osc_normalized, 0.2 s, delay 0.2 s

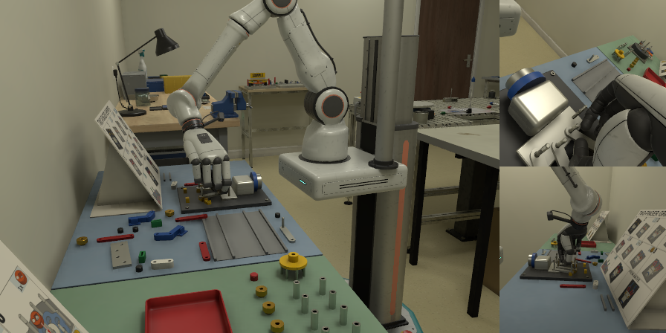R 451 83 844, -2 3 -100, -22 97 3, 4, tips 24 48 155, 26 85 157, 9 61 105, -14 57 94, -30 55 84. Base. Camera 717 1244 1264, -29 -92 -28, -95 31 -2

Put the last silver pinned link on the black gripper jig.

[-0.002, 0.004, 0.026, 0.000, 0.000, 0.000, 0.94, 0.000, 0.000, 0.000, 0.000, 0.000, 0.000, 0.000, 0.000, 0.000, 0.000, 0.000, 0.000, 0.000, 0.000, 0.000, 0.000, 0.000, 0.000]
